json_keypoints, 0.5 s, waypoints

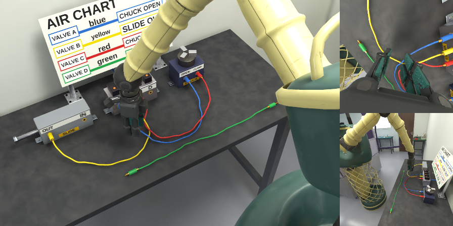R 748 -223 98, 0 0 -100, 52 -85 0, 35. Base. Camera 60 306 1131, 47 -47 -75, -73 -69 -2
{"arm": {"points": [747.7, -222.5, 217.7, 733.7, -199.0, 97.6, 762.5, -246.4, 97.7]}, "base": [0.0, 0.0, 0.000]}

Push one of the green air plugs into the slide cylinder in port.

{"arm": {"points": [689.5, -166.1, 211.6, 664.4, -153.3, 91.7, 713.9, -178.3, 91.5]}, "base": [0.2, 0.0, 0.000]}
